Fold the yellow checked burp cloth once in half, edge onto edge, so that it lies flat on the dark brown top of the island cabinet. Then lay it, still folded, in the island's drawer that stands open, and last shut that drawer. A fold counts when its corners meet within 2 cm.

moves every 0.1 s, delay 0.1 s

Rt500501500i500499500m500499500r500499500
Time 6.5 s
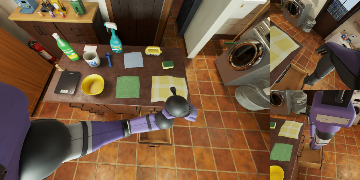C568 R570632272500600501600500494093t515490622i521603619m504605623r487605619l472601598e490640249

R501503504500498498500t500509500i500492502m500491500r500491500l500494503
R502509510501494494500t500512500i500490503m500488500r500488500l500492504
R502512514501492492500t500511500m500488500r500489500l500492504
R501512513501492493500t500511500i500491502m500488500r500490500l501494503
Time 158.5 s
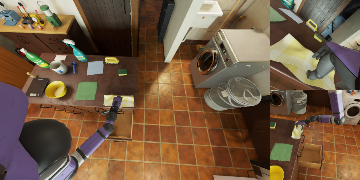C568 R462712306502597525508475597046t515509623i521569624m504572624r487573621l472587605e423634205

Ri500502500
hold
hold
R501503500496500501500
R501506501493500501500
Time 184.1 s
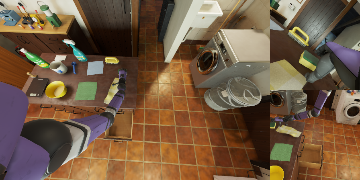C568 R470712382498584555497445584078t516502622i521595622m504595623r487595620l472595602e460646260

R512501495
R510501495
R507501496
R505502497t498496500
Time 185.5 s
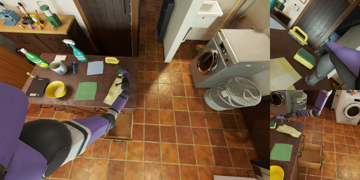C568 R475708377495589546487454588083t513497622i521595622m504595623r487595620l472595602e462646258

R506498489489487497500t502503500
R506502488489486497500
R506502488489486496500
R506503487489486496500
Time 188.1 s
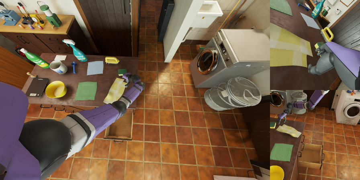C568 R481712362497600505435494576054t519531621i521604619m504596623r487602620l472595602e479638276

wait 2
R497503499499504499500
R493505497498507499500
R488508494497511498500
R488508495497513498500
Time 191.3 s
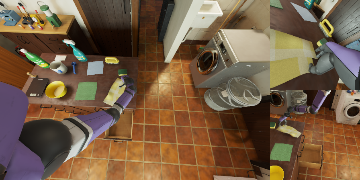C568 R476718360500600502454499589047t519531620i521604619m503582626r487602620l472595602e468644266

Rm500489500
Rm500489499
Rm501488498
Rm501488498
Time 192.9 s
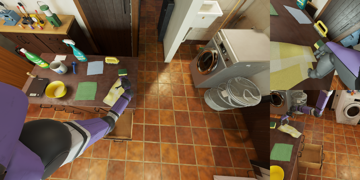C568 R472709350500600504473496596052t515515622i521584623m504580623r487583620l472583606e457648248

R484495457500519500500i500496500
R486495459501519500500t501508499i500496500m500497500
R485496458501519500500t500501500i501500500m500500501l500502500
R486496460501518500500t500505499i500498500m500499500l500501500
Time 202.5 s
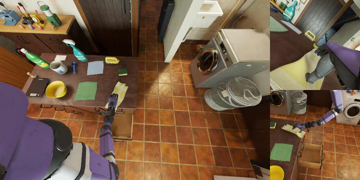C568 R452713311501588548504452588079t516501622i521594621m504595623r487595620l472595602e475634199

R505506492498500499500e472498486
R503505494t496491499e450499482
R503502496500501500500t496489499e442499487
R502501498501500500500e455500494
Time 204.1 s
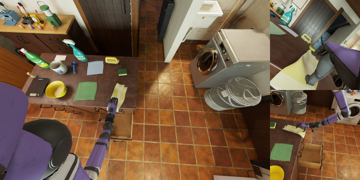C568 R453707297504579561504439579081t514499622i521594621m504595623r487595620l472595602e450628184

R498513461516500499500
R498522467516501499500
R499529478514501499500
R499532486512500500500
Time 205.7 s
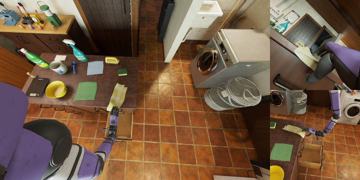C568 R454724287505555583503417555080t514500622i521594621m504595623r487595620l472595602e452640205

R504500517
R503500514
R503500512
R502500507
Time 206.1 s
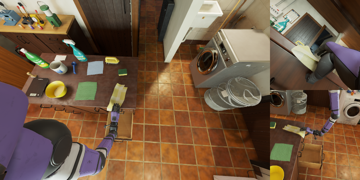C568 R456724294505555583503417555080t514500622i521594621m504595623r487595620l472595602e453642209

hold
hold
hold
R500499499t501505500i500486501m500495500r500497500l500496502
R500498499
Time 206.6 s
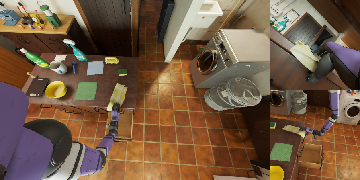C568 R456724295505555583503417555079t514500622i521594621m504595623r487595620l472595602e453642209

R500498498i500488501m500495500r500497500l500496502
R500498498t500504500i500492500m500495500r500497500l500496501
R500498497i500493500m500495500r500497500l500496501
R500498497t500503500m500495500r500497500
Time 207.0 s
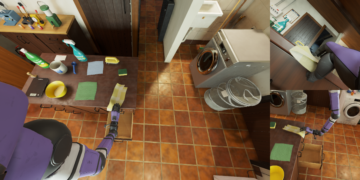C568 R456723294505556583503417555060t515506622i521577623m504587623r487590620l472588604e453641208

R499498498t500503500i500495500m500495500r500497500l500501500
R499498498t500504500m500495500r500497500
R500498498t500504500i500497500m500495500r500497500
R500498497t500504500i500497500m500495500r500496500l501497501
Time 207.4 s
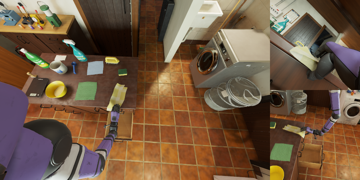C568 R456723293505556583503417555052t515510622i521572623m504582623r487587620l472589604e453641206

R500498497t500504500m500495500l501496501
R500498497t500504500i500498500m500495500r500496500l500496501
R500498497t500504500i500498500m500495500r500496500l500497501
R499498497t500504500m500495500r500496500l500499500
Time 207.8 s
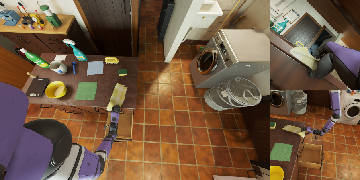C568 R456722292505556583503417555042t515515622i521569623m504575623r487582620l472585606e453640204

R500498497i500498500m500495500r500495500l500499500
R500498497t500503500i500498500m500495500r500495500l500497501
R500498497t500503500i500498500m500495500r500494500l500499500
R499498496t500504500i500498500m500495500r500494500
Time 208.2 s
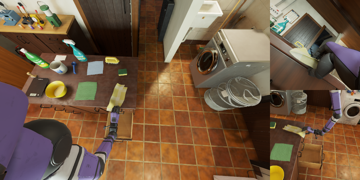C568 R456721290505556583503417555035t515518622i521567623m504569623r487577620l472583606e453640203

R500498497t500505500i500497500m500495500r500494500l500497501
R500499497t500505500m500495500r500493500l500496501
R500500497t500505500i500497500m500495500r500493500l500495501
R500500496t500505500i500497500m500495500r500493500l500495501
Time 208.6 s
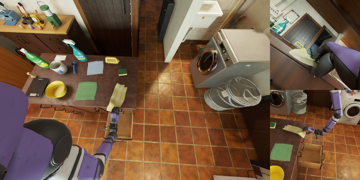C568 R456720289505556583503417555025t516523622i521564623m504563623r487569620l472579607e453639202

R500500498t499505500i500497500m500495500r500493499l500495501
Rt499505500i500497500m500495500r500493499l500494500
Rt500505500i500497499m500495500r500494500l500495500
Rt500505500i500495499m500495500r500495500l500495500
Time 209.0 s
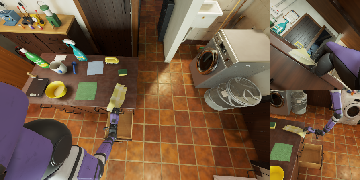C568 R456720288505556583503417555015t515529622i521561622m504557623r487560619l472573608e453639201

Rt500505500i500497500m500494500r500496500l500493500
Rt500505500i500501500m500493499r500495500
Rt500505500i500498499m500493499r500495500l500494500
Rt500505500i500496499m500498499r500495500l501496500
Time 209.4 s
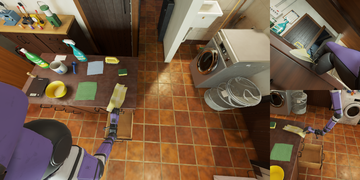C568 R456720288505555583503417555007t515534622i521558622m504554625r487554619l472565608e453639201

Rt500506499i500497499m500498498r500495500l500496500
Rt500507499i500503501r500495500l500496500
Rt500508499i500498499l500496500
Rt501506499i500503501r500498499l500496500
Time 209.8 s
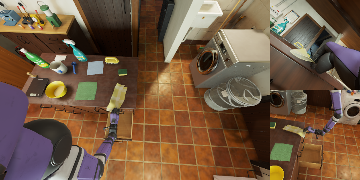C568 R456720288505555583503417555005t514536623i521557622m504556624r487550620l472560608e453639201

Rt501503499i500499500l500495499
Ri500503501r501498499l500495499
Ri500497499
Ri500496499l501500500
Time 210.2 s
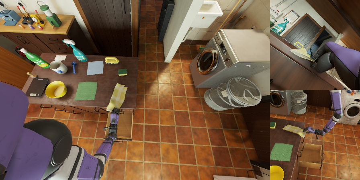C568 R456720288505555583503417555006t515536623i521558622m504556624r487551620l472554607e453639201

hold
hold
Ri500496499
Ri500495499l500503501
Rl500504501
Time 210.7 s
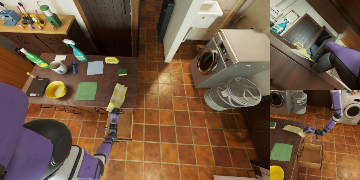C568 R456720288505555583503417555004t515536623i522555621m504555624r487551620l473555607e453639201

Ri500495499
Rt501510497i499496499m500495498r500497499l500501500
Rt502519493i499492497m501493497r501496498l500499500
Rt503526488i498488495m501491496r501495498
R500499500498500500500t503526488i498487495m501490496
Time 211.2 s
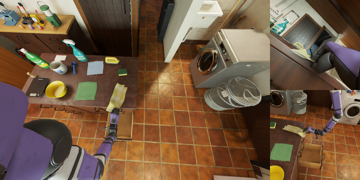C568 R456720289505555583503416555002t515538623i522554621m504555624r487550620l473558608e453639201

R498493503497500500500l500499500
R496485506495501501500
R494475511494501501500
R494465515493500501500l500499500
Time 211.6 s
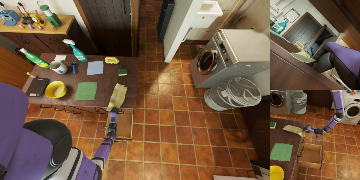C568 R455715290506559580504419559000t514540622i519554621m504554624r488546618l473557607e452636196

R496457520494499500500
R498453522494499500500
R500451522493499500500l500499500
R501451521493500500500
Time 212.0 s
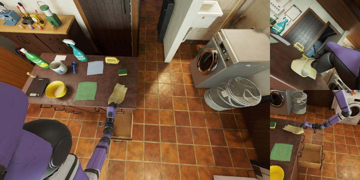C568 R453695300505568573504427568000t514540622i519554621m504553624r488546618l472556607e449626182

R502451521495500501500
R501451521496500501500l500499500
R502450519495500500500
R500450516495500500500
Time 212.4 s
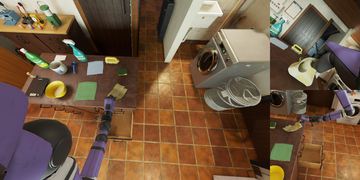C568 R454678307504573568504432573000t514540622i519554621m504553624r488546618l472555607e448623179

R501449513496500500500l500499500
R501451510e484497499
R500456506e483497500
R500464503l501499500e490498499
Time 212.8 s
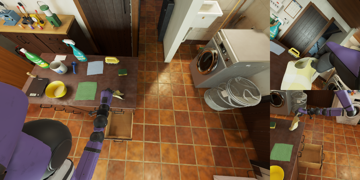C568 R454657312504576564504435576000t514540622i519554621m504553624r488546618l472554607e443621177

R500474501e498498499
R499484501
R500493501
hold
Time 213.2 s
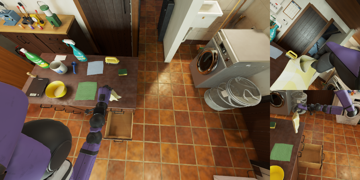C568 R454647313504576565504435576000t514540622i519554621m504553624r488546618l473553607e440620177

hold
hold
hold
hold
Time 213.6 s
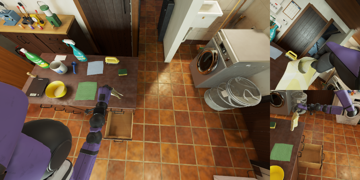C568 R454647313504576565504435576000t514540622i519554621m504553624r488546618l473553607e441620177

hold
hold
hold
hold
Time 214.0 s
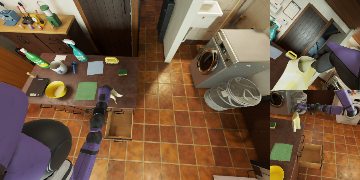C568 R454647313504576565504435576000t514540622i519554621m504553624r488546618l473553607e441620177

hold
hold
hold
hold
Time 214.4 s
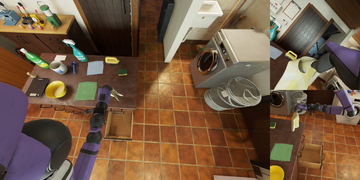C568 R454647313504576565504435576000t514540622i519554621m504553624r488546618l473553607e441620177

hold
hold
hold
hold
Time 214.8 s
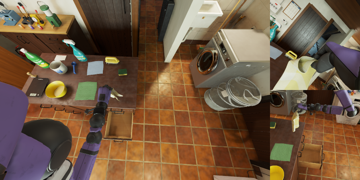C568 R454647313504576565504435576000t514540622i519554621m504553624r488546618l473553607e441620177

hold
hold
hold
hold
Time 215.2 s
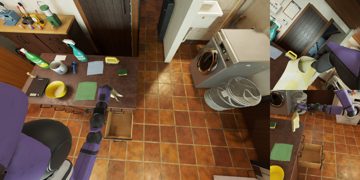C568 R454647313504576565504435576000t514540622i519554621m504553624r488546618l473553607e441620177

hold
hold
hold
hold
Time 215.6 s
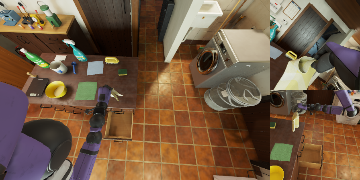C568 R454647313504576565504435576000t514540622i519554621m504553624r488546618l473553607e441620177

hold
hold
hold
hold
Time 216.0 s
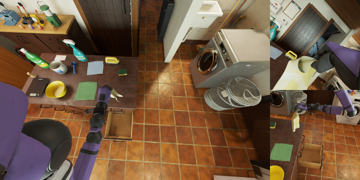C568 R454647313504576565504435576000t514540622i519554621m504553624r488546618l473553607e441620177

hold
hold
hold
hold
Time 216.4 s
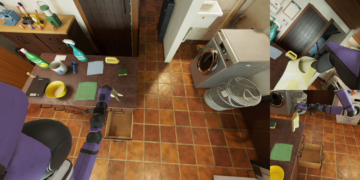C568 R454647313504576565504435576000t514540622i519554621m504553624r488546618l473553607e441620177

hold
hold
hold
hold
hold
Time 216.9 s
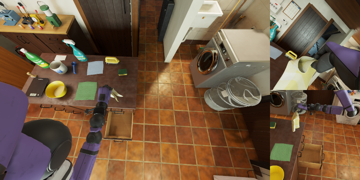C568 R454647313504576565504435576000t514540622i519554621m504553624r488546618l473553607e441620177

hold
hold
hold
hold
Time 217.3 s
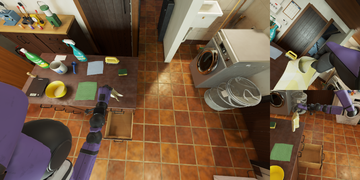C568 R454647313504576565504435576000t514540622i519554621m504553624r488546618l473553607e441620177

hold
R507500500500503500500
R516499499500507500500
R528499497500512500500
R538499495500516500500
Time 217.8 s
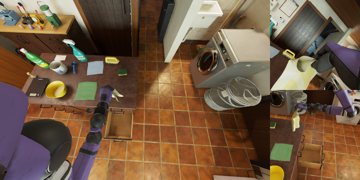C568 R458647312508576564509435576000t514540622i519554621m504553624r488546618l473553607e437620178

R546499491500519500500
R550498487500522500500e464500515
R551499481499523500500e454499522
R549499478499523500500e454500526
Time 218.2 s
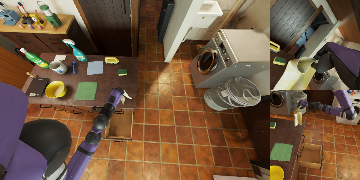C568 R478646308526576559531435570000t514540622i519554621m504553624r488546618l473553607e427620181

R548500472499523500500m501492496e460499526
R545501469499523501500e463499529
R542501464498523501500e464498531
R537502461498523501500e465498535
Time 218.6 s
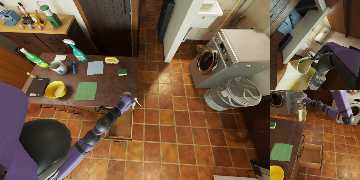C568 R500647294544578545555437555000t514540622i519554621m504553624r488546618l473553607e406620195

R527507457498522503500e461493537
R515512453497521504500
R500517452496519506500
R488521454495517508500
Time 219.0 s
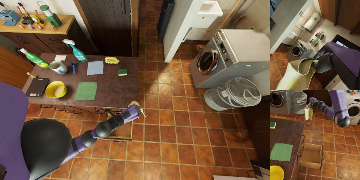C568 R508650277551581529571442540000t514540622i519554621m504553624r488546618l473553607e395617205

R478526464494512512500
R473532475493507515500
R470536483492502519500
R467538488491499522500
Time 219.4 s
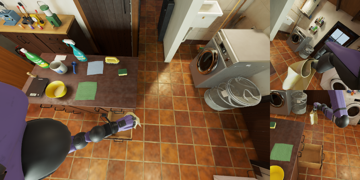C568 R498663263538591515585459533000t514540622i519554621m504553624r488546618l473553607e382607214

R466536488491498524500
R464533490490497524500
R465527493490494522500
R468522498490489520500
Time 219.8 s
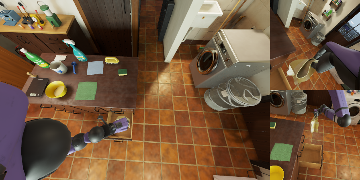C568 R482678258505600502592494539000t514540622i519554621m504553624r488546618l473553607e382605211

R472516500491485517500
R475512503491482515500
R476509504491480513500
R478506504491479511500
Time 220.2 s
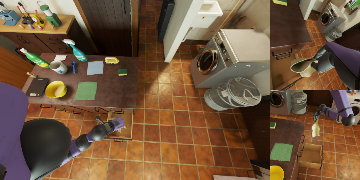C568 R469684258483598487579522557000t514540622i519554621m504553624r488546618l473553607e391609200

R477505500492477509500
R477505498493477507500
R479505494493476506500
R478505495493476505500
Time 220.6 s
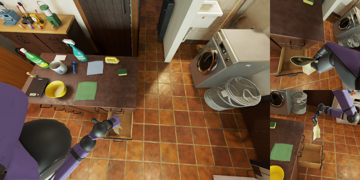C568 R460687256479593469554537575000t515540622i519554621m504553624r488546618l473553607e408612185

R482505491493476503500e539503480
R482505492494477503500e536502484
R487504492495478502500e536502486
R488504494497479501500e529501490
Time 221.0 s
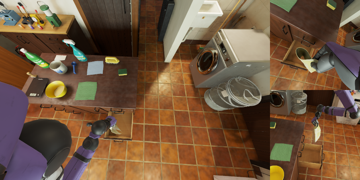C568 R453689252488588454524547585000t515540622i519554621m504553624r488546618l473553607e424613176

R491503495498484501500e519500494
R494502496499490501500e512500496
R497501499499495500500
hold
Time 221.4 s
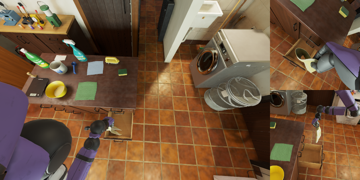C568 R451690250497587450506550587000t515540622i519554621m504553624r488546618l473553607e433613173

R499500501500500500500
Re503499499
Re505499498
Re506499498
